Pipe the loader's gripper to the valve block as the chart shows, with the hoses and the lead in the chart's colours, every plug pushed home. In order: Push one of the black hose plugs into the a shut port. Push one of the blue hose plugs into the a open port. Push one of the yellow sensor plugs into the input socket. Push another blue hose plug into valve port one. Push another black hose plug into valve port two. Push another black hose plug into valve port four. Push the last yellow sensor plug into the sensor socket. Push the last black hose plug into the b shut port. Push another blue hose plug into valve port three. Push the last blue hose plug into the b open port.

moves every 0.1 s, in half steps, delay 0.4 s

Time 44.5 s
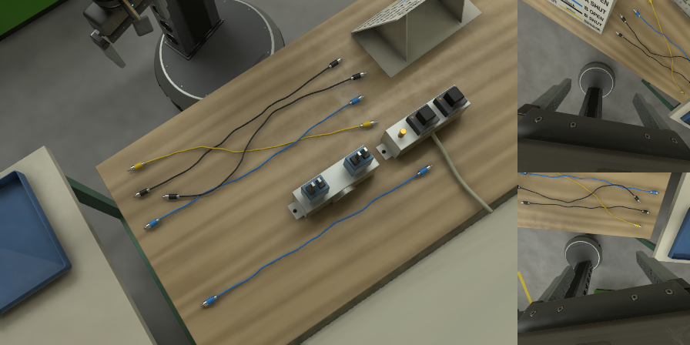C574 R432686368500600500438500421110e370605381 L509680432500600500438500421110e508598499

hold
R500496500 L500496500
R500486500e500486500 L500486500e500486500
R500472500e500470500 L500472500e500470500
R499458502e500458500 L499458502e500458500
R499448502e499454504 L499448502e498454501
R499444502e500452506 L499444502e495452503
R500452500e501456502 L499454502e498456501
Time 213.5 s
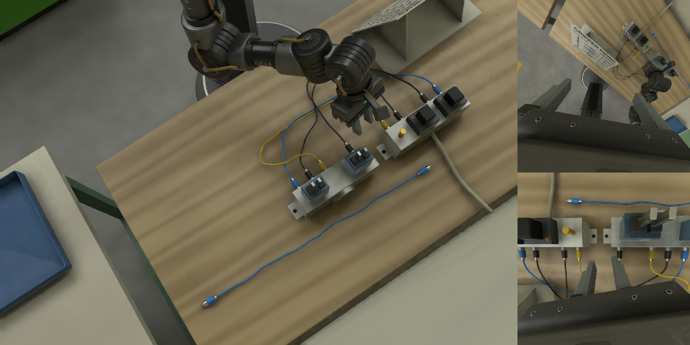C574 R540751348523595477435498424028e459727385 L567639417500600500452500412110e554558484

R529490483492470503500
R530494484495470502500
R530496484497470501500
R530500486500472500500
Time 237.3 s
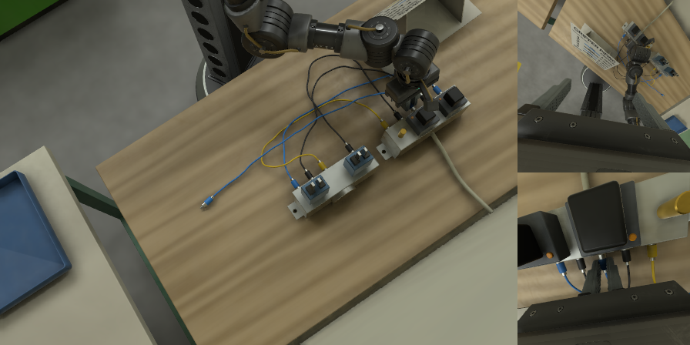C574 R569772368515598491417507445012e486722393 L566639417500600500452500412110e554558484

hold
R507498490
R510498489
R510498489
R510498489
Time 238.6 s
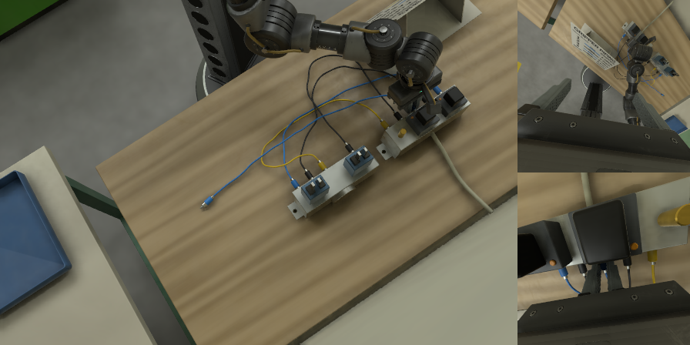C574 R570772367514599491417507445012e488721393 L566639418500600500452500412110e554558484

hold
R513498482496502496500
hold
hold
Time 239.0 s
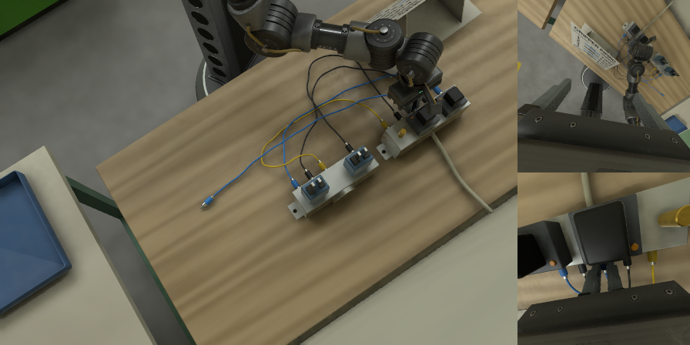C574 R570772367514599492417507444012e489721393 L566639418500600500452500412110e554558484

R511498488
R508498493
R506498496
R502496501
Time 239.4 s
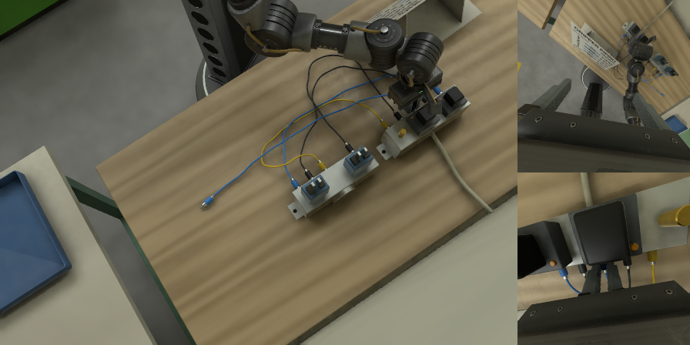C574 R570772367514599492417507445012e489721393 L566639418500600500452500412110e554558484

R501496503
R500496504
R499496506
hold
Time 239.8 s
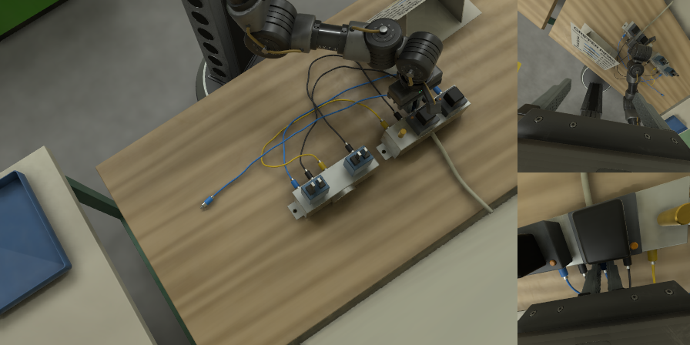C574 R570772367514599491417507445012e488721393 L566639417500600500452500412110e554558484

hold
R501496503
R502496501500498500514
R500498500500498500512
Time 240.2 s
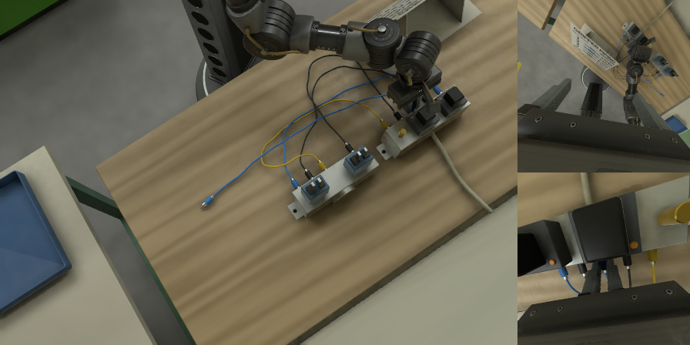C574 R570772367515598490417507445012e487722393 L567639417500600500452500412110e554558484

hold
R500498500
hold
hold
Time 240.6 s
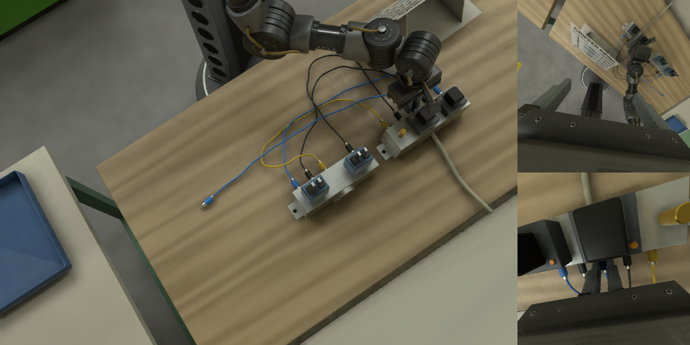C574 R570772367515598490417507445012e487722393 L566639417500600500452500412110e554558484

R500498500
R499492502
R496484503
R496476504
R496472504
R498480504
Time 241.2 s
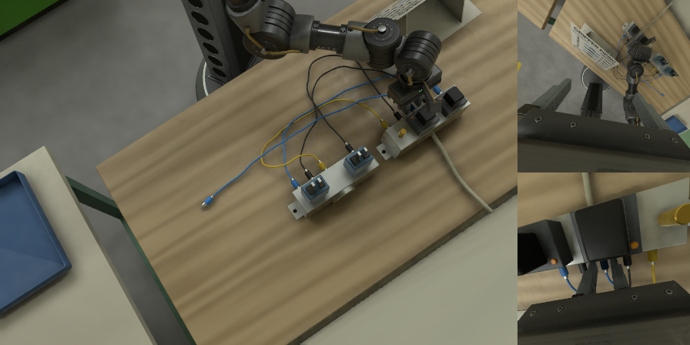C574 R570771367515598490417507444024e487722393 L567639417500600500452500412110e554558484

hold
hold
hold
R488492496498502499504
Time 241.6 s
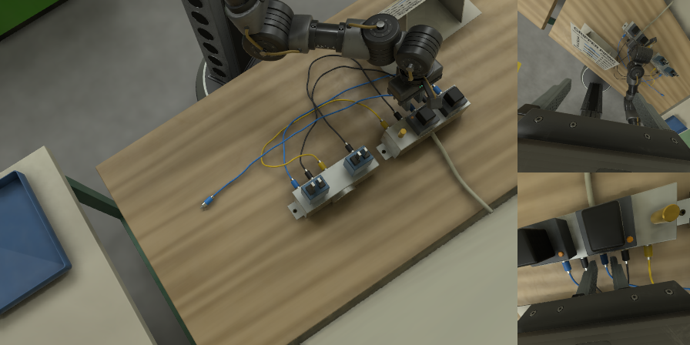C574 R569767368515598490417507444024e486722392 L567639417500600500452500412110e554558484

R475486492496502500500
R460482486494500499500
R445478484494500499500
R431480476493500501500
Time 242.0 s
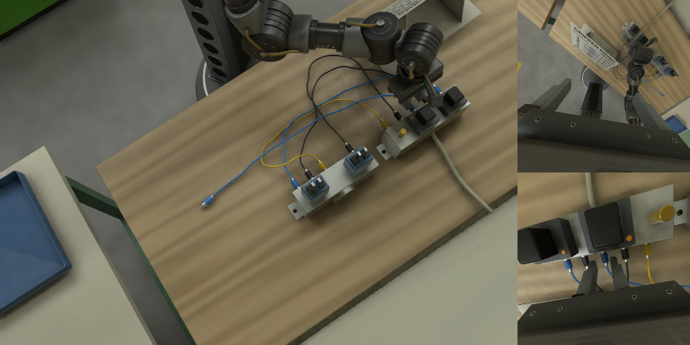C574 R569765368515598490417507445024e486722391 L567639417500600500452500412110e554558484

R424482473493500501500
R421488469495504502500
R421492467496510500500
R419496466496514500500
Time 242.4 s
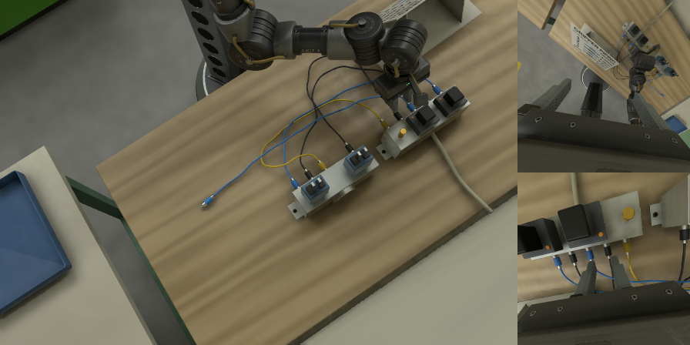C574 R558761364516598485417505445028e475725386 L567639417500600500452500412110e554558484

R419498466496518503500
R422498463496524503500
R422498463497526501500
R421500462499528502500
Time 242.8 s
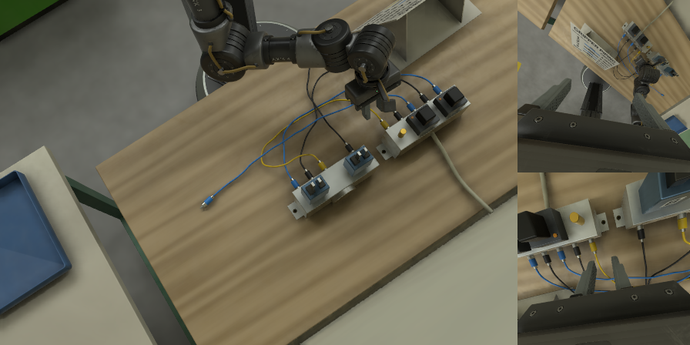C574 R541759358515597480414503450028e460726382 L567639417500600500452500412110e554558484

R423500466499528502500
R426500465499528502500
R429502467499526502500
R429502467499528502500
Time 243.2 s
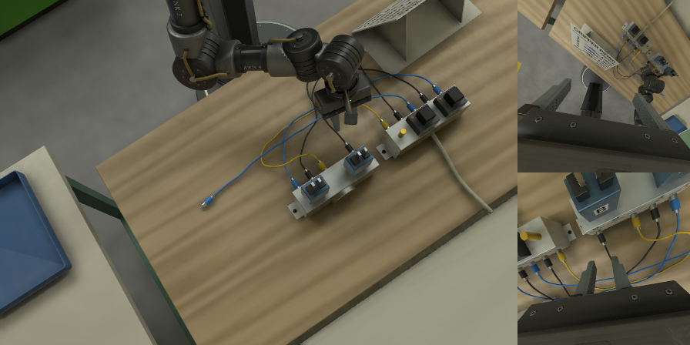C574 R524759350510597476406501466028e446726378 L567639417500600500452500412110e554558484

R429500467499528502500
R432500470500528500500
R434502471500530500500
R433504468499532502500
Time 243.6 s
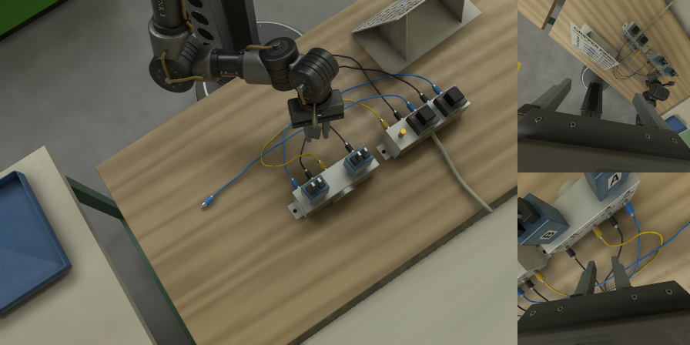C574 R511759344505597475401501483028e438725377 L566639417500600500452500412110e554558484

R434504467499532502500
R433502464500532500500
R431502463500532500500
R431504463499532502500
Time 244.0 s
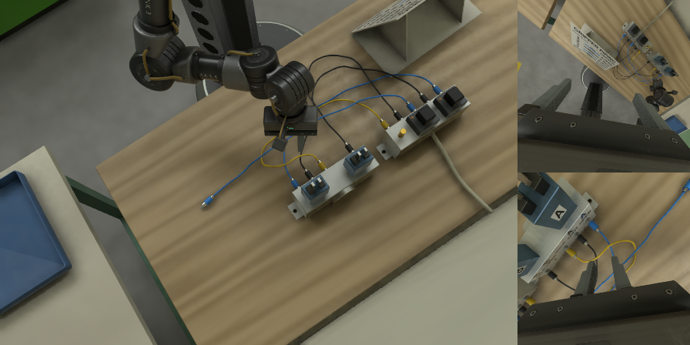C574 R496759337499597474400501505028e428723377 L566639417500600500452500412110e554558484

R435508465499532502500
R435510465499532502500
R433514464500534500500
R433516464498534499500
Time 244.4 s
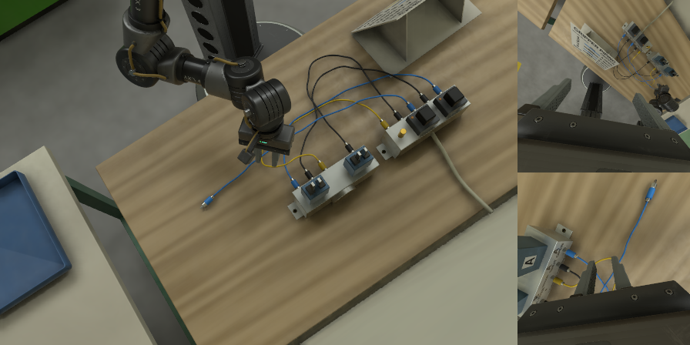C574 R482760330493597476404500528028e421721379 L567639417500600500452500412110e554558484

R429520462499536502500
R431522463499534502500
R435524465499530502500
R447526471499522502500
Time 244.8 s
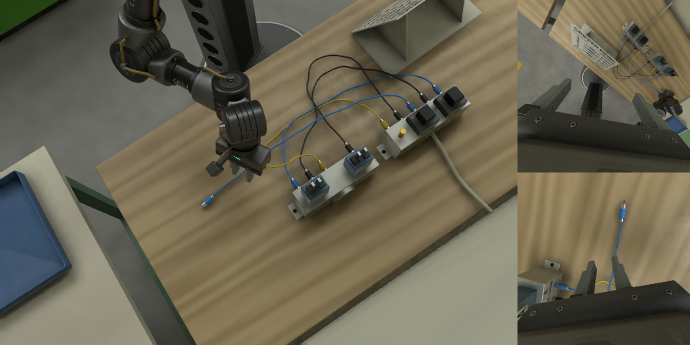C574 R468762322488597478414501550028e418721381 L566639417500600500452500412110e554558484

R459528479500512500500
R469528486498506499500
R479526494
R490516497499500502500
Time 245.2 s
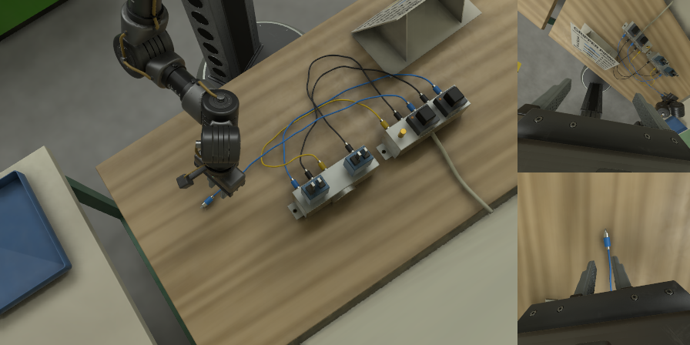C574 R453767315482597481427500569028e419722384 L566639417500600500452500412110e554558484

hold
hold
hold
R498500499
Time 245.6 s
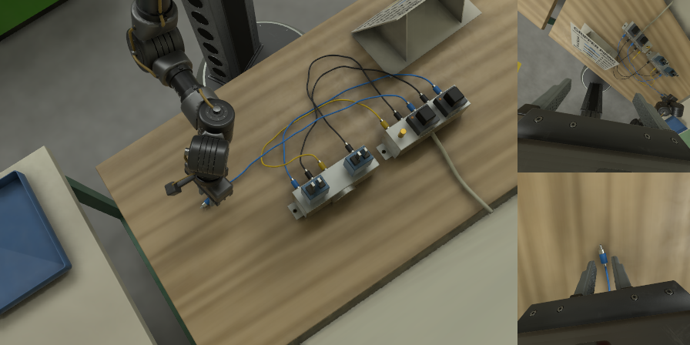C574 R448773312482597482430501572028e425725388 L567639417500600500452500412110e554558484

R499504497
R500508496
R498510495
R497512496
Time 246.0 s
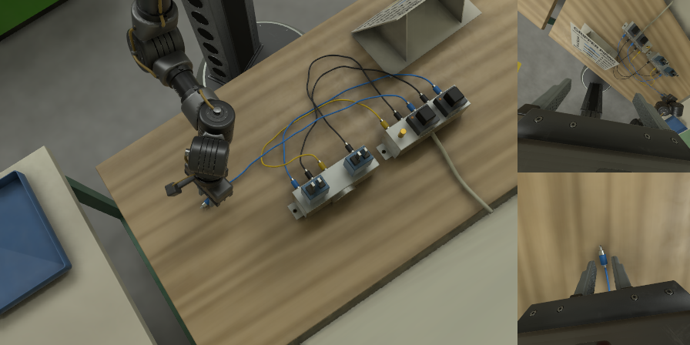C574 R447773312482597482430500572028e425725388 L566639417500600500452500412110e554558484

R499512497
R499510497
R498508499
R500508500
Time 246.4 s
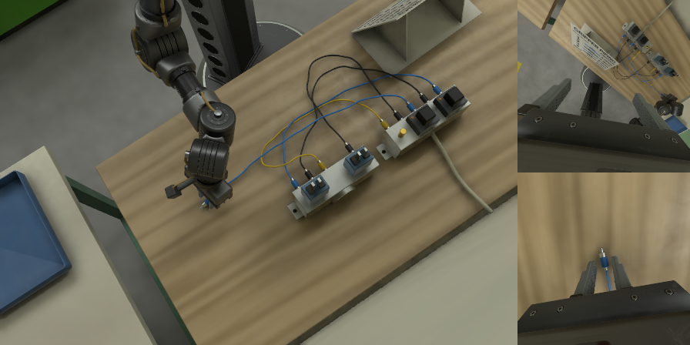C574 R447775311482597482430500572028e427725388 L567639417500600500452500412110e554558484

R500506500
R500504500
hold
R499502502
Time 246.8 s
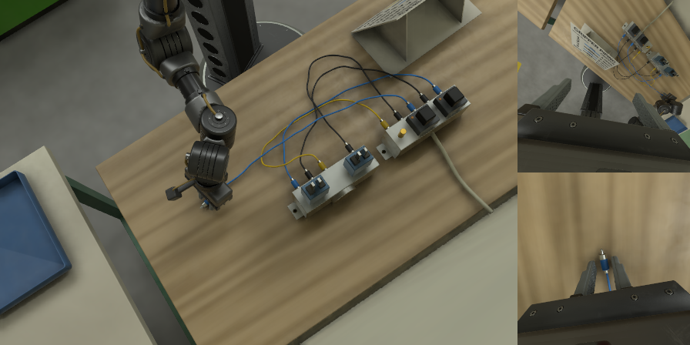C574 R447777311482597482430500572028e430726389 L566639417500600500452500412110e554558484

hold
hold
hold
R500500500500500500472
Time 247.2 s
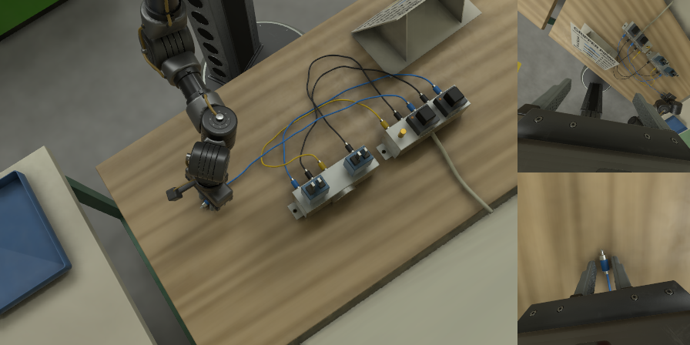C574 R447778311482597482430500572028e430726390 L566639417500600500452500412110e554558484

hold
hold
hold
hold
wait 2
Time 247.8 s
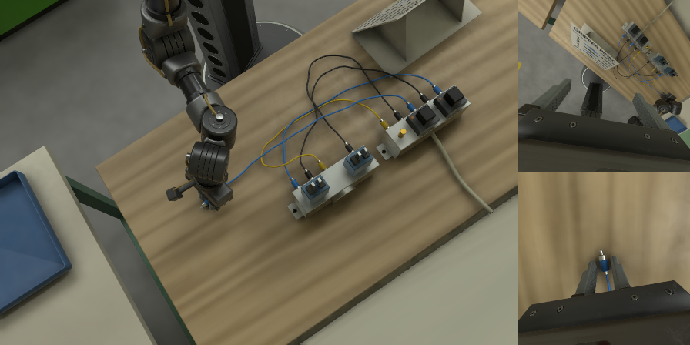C574 R447778311482597482430500572018e430727390 L566639417500600500452500412110e554558484

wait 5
R502490501
R506478501500498500500
R510466503500492500500
R515460505500490500500
R523460507500486500500
R530464511500482500500
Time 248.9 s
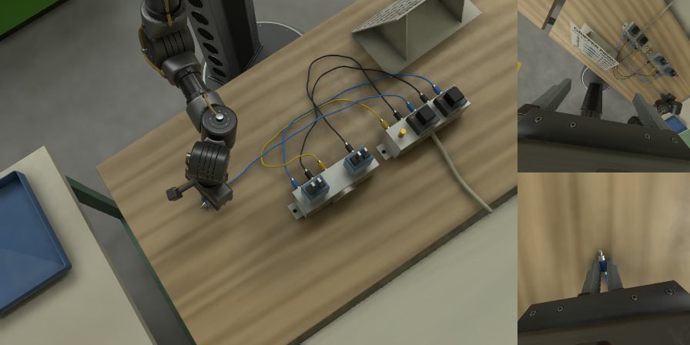C574 R447778311482597482430500572012e430726390 L567639417500600500452500412110e554558484

R539470515501480498500
R545474518500478500500
R550478521500474500500
R550478525500472500500
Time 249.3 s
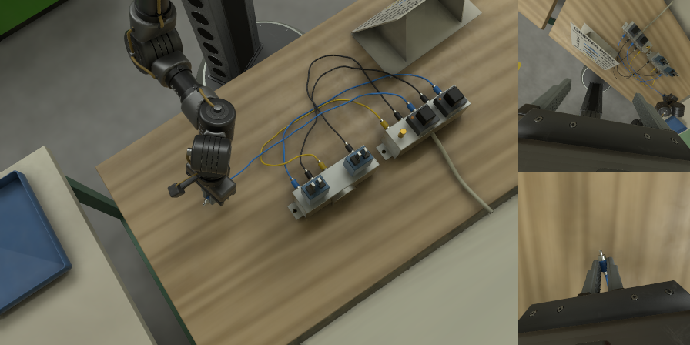C574 R450770312483596480425500566012e423724386 L566639417500600500452500412110e554558484

R552480526501470498500
R553482529503470499500
R554486530503470499500
R555490528500470500500
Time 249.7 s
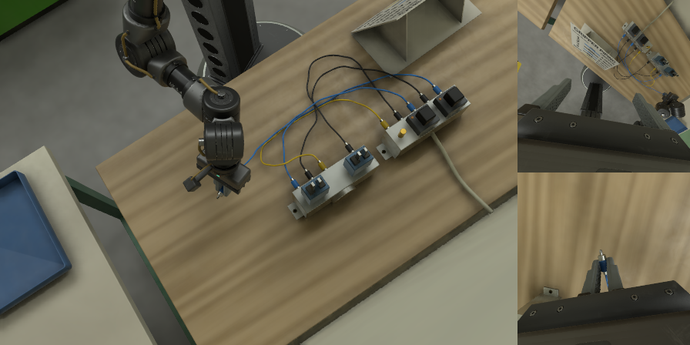C574 R459764316486596477415500553012e420723384 L567639417500600500452500412110e554558484

R554496527500470500500
R550500525500470500500
R551500528501468498500e516506504
R554502530501468498500
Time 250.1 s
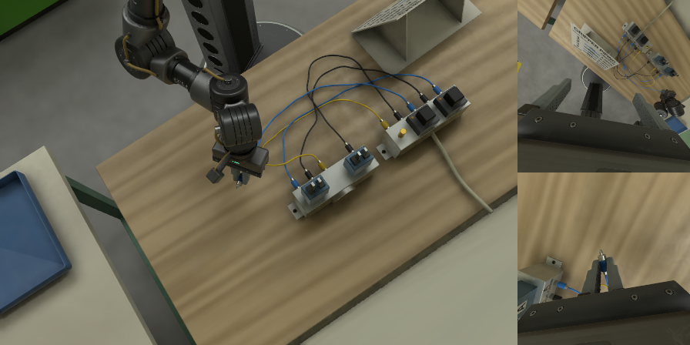C574 R470761321491597476406500534012e421722383 L566639417500600500452500412110e554558484

R554502530500468500500
R556504531500468500500
R554500527500468500500
R554498527501468498500
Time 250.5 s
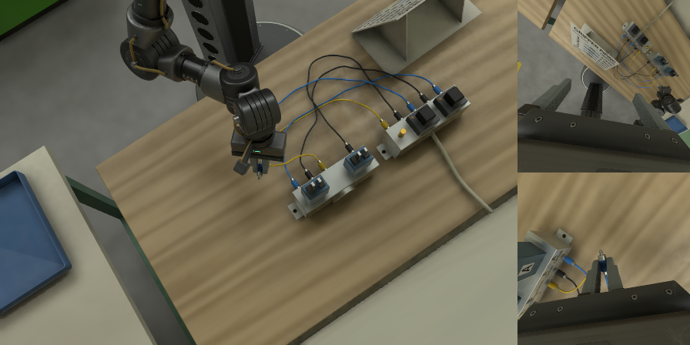C574 R481760327497597474401500511012e423723383 L566639417500600500452500412110e554558484

R551500528501470498500
R550504530500472500500
R551506528500472500500
R554510527500474500500
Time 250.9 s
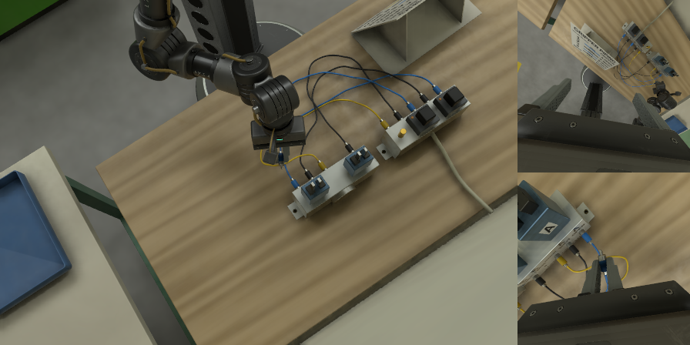C574 R493761333503597474401500488012e428725384 L566639417500600500452500412110e554558484

R556520526501476498500
R554528521500478500500
R550532516501480498500
R540530509498482499500
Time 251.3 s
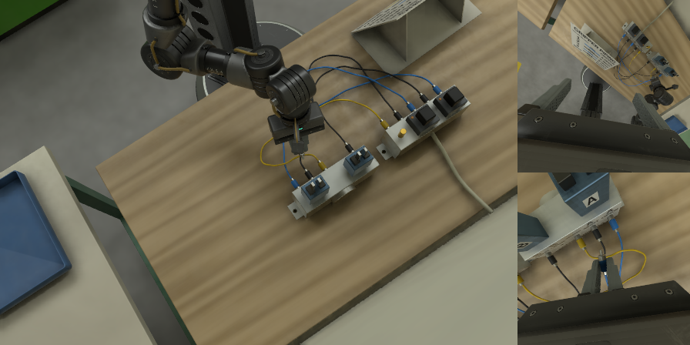C574 R504761338508597476406500467012e434726386 L566639417500600500452500412110e554558484

R531530496500486500500
R525526481500488500500
R519516476
R514506480
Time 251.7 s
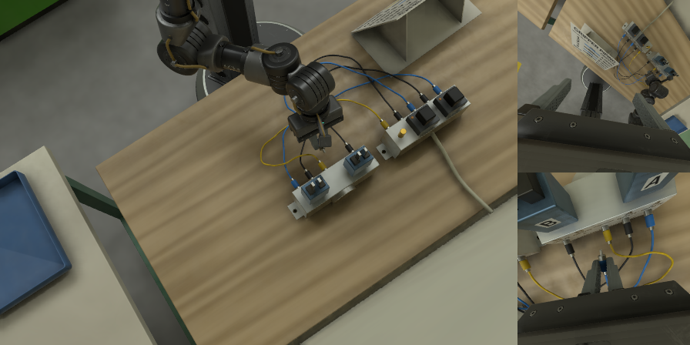C574 R515767343512597478412500452012e442728389 L567639417500600500452500412110e554558484

R508500488
hold
hold
hold
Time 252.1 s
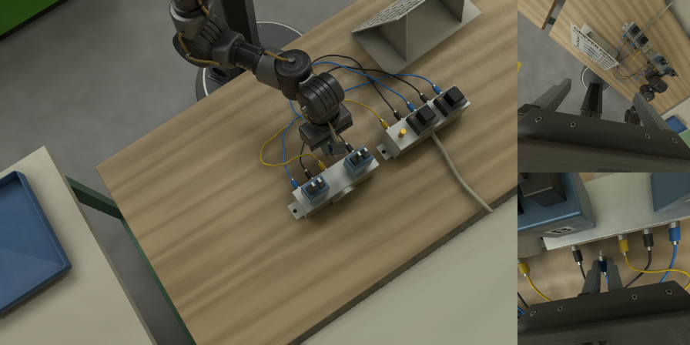C574 R521772340514597479417500445012e450729394 L566639417500600500452500412110e554558484

hold
R501498498
R501496498
R501496498
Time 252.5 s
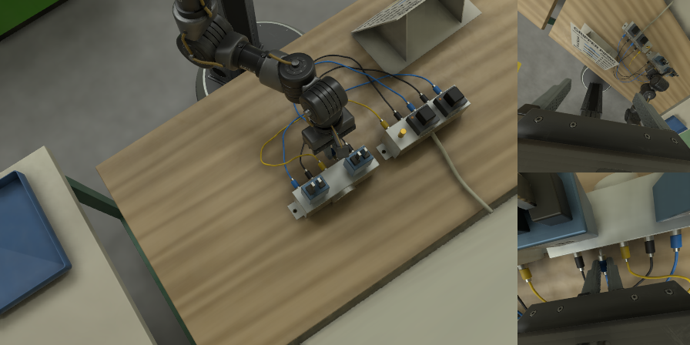C574 R522772339514597479417500445012e451729393 L566639417500600500452500412110e554558484

R501498498
R502498496
hold
R503498499
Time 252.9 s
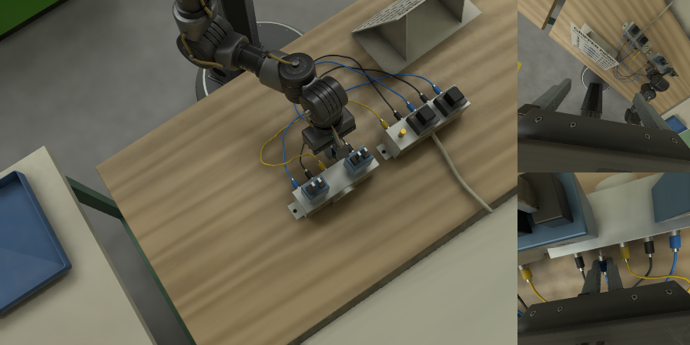C574 R522772338514597479417500445012e451729393 L567639417500600500452500412110e554558484

R503498499
R502500496
R502500496
hold
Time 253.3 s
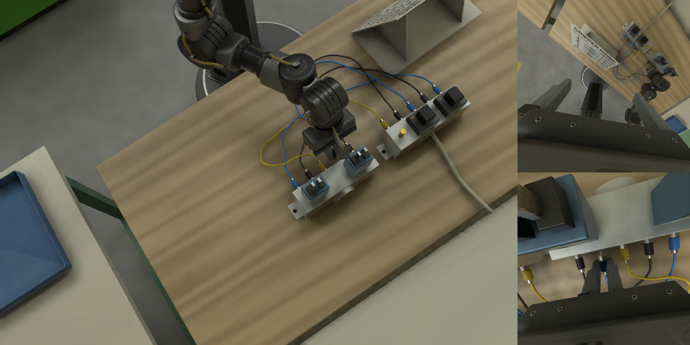C574 R523771338514597479417500445012e452729392 L567639417500600500452500412110e554558484

hold
hold
hold
R502500496
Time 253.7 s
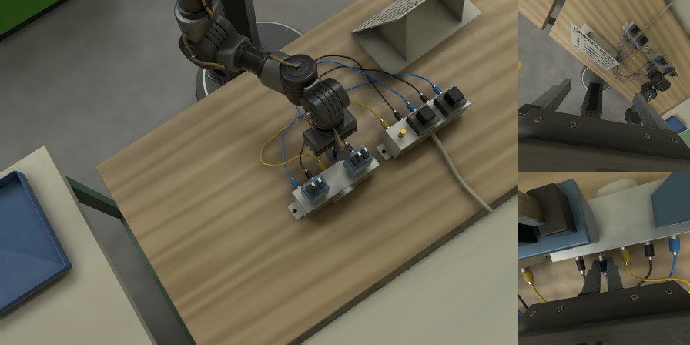C574 R523771337514597479417500445012e452729392 L566639417500600500452500412110e554558484

R504500496
R505498494
R505498494
R505496491
R505496491
R505496491
R505496491
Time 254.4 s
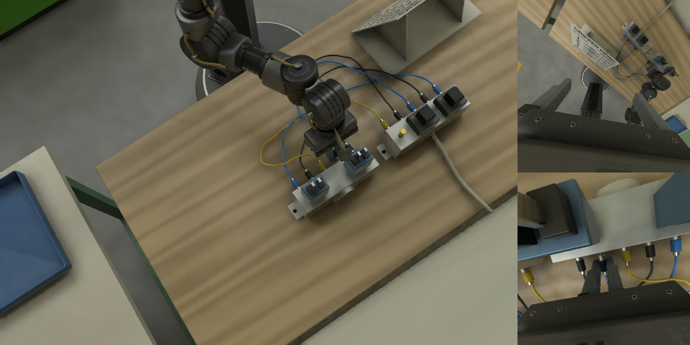C574 R523772337514597479417500445012e454729392 L566639417500600500452500412110e554558484

R505496489
R506496487
R507496486
R507496486
